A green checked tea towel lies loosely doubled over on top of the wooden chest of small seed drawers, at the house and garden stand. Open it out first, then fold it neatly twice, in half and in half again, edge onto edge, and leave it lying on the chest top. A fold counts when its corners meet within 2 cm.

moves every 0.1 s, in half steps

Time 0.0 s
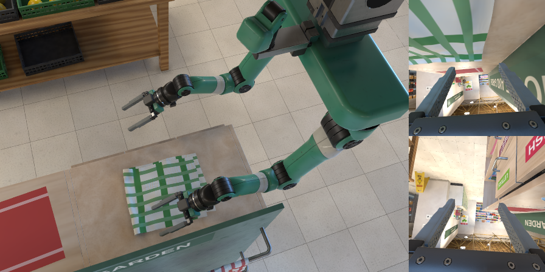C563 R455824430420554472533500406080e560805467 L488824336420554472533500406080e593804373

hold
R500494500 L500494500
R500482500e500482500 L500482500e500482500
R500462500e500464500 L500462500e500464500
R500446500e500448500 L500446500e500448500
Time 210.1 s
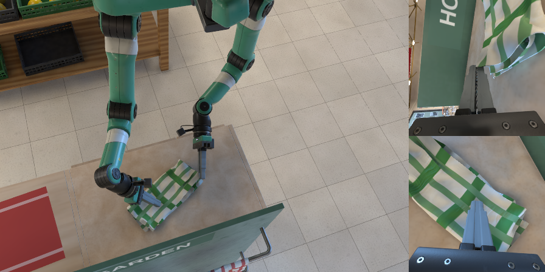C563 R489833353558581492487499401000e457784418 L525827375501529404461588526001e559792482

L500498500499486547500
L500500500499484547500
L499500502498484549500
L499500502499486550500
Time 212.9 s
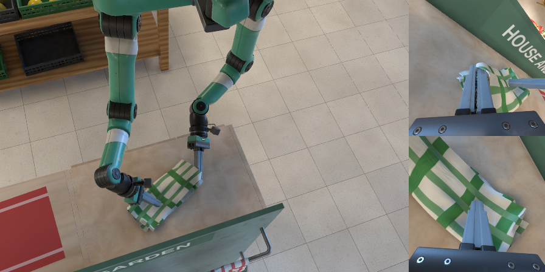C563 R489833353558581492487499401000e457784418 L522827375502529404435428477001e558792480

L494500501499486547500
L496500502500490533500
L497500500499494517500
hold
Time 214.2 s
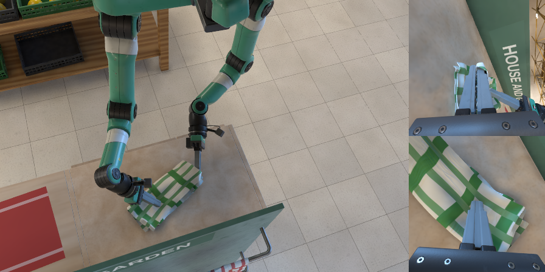C563 R489833353558581492487499401000e457784418 L521827375501529404480406472001e558792480

L504500501501504486500
L506500502501510463500
L506500502501514456500
L506500502501514453500
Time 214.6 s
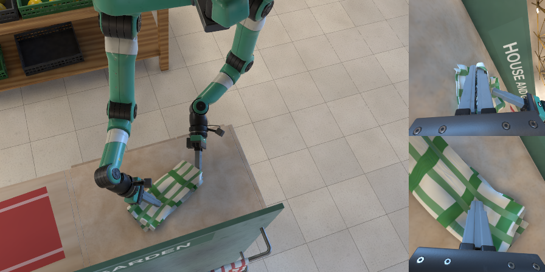C563 R489833353558581492487499401000e457784418 L522827375501529404466410472001e558792480

L506500502501514453500
L506500502501514453500
L507500500501514453500
L507500500501514453500
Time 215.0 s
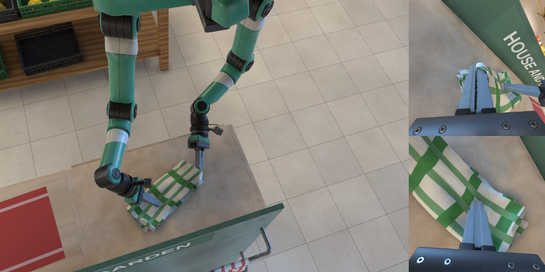C563 R489833353558581492487499401000e457784418 L523827375501529404441423476001e558792481

L507500500501514453500
L507500500501514453500
L506500502501514453500
L506500502501514453500
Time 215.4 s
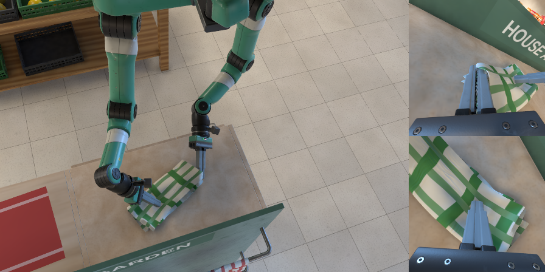C563 R489833353558581492487499401000e457784418 L524827375501529404421442481001e559792481

L506500502501514453500
L506502499501514453500
L504502501501516453500
L504502501500516454500
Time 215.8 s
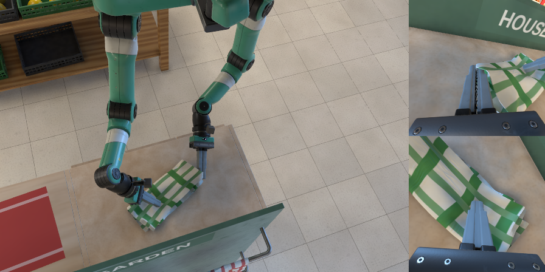C563 R489833353558581492487499401000e457784418 L525827375502529404407466488001e559792481

L504500501500514454500
L504500501501514453500
L504500501501514453500
L503500500501514453500
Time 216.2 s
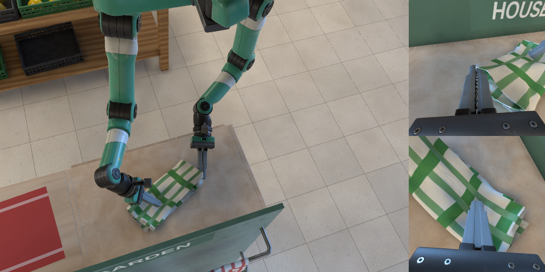C563 R489833353558581492487499401000e457784418 L526827375501529404400493496001e559792482

L502502501500514454500
L502502501500510467500
hold
hold
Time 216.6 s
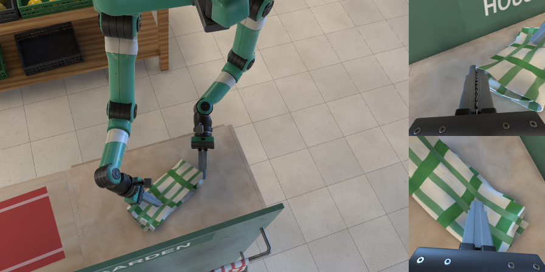C563 R489833353558581492487499401000e457784418 L526827375501529404401513503001e559792482

hold
hold
L500500500501504486500
L500500500502510468500
L500500500501514456500
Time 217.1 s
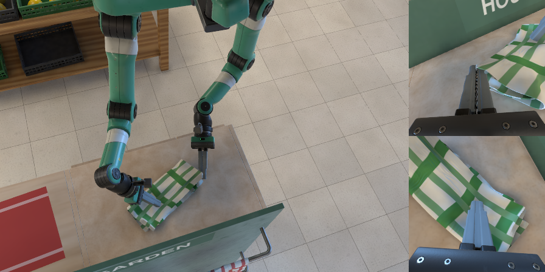C563 R489833353558581492487499401000e457784418 L526827375501529404402520505001e559792482

L502502501501514453500
L502502501501514453500
L502502501501514453510
L503500500501514453506
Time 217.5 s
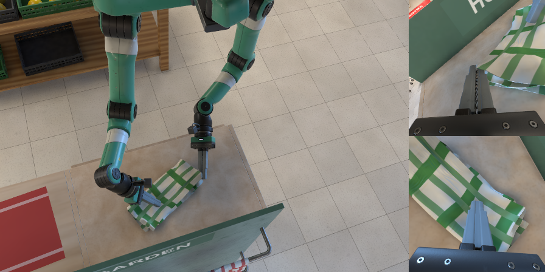C563 R489833353558581492487499401000e457784418 L526827375501529404412546513001e559792482

L504500501501514453507
L506500499501514453500
L506498499501516453507
L506498499501516453500
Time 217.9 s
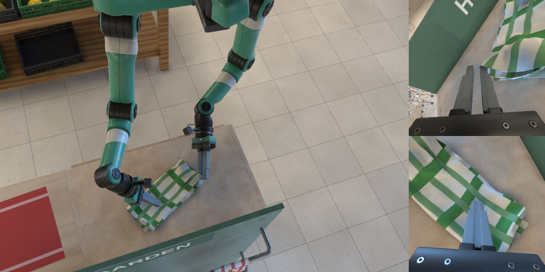C563 R489833353558581492487499401000e457784418 L527827375502529404429568520012e559792482

L507496500501514453504
L507496500500514454500
L506496499500514454500
L506496499503514454500
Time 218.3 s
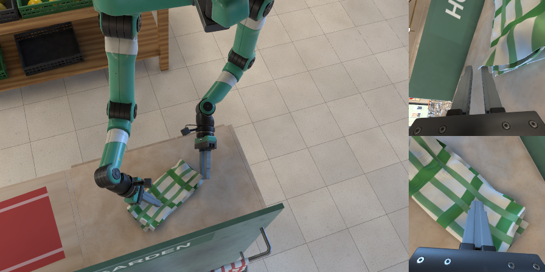C563 R489833353558581492487499401000e457784418 L528826375501529404452584525016e560792483

L504494498501514453504
L504494498501514453500
L503496500501514453500
L503498500501514453500
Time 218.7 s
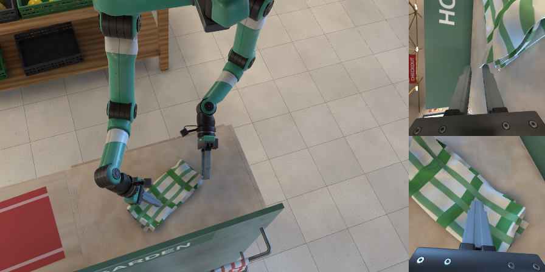C563 R489833353558581492487499401000e457784418 L529826374501529404479594528020e560792483

L502498501501514453504
L503498500501514453500
L500498500501514453500
L500500500501514453500
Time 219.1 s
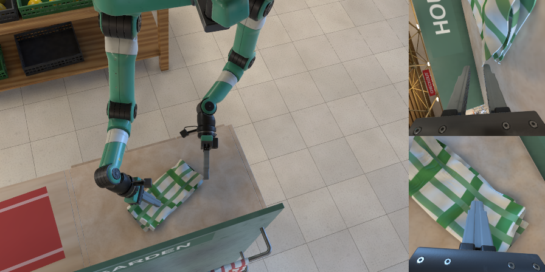C563 R489833353558581492487499401000e457784418 L529825374502529404507595529024e560792483

L500500500501514453500
L502502501503516454500
L502502501501514456500
L502502501500510470500
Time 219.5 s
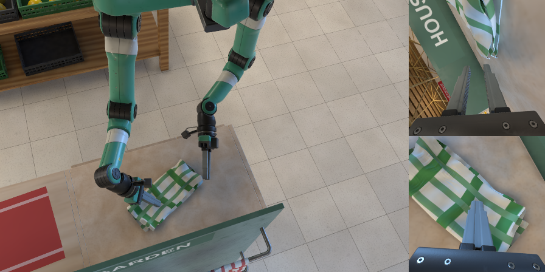C563 R489833353558581492487499401000e457784418 L529825374501530404535589528024e560792484

hold
hold
L500500500501500498500
hold
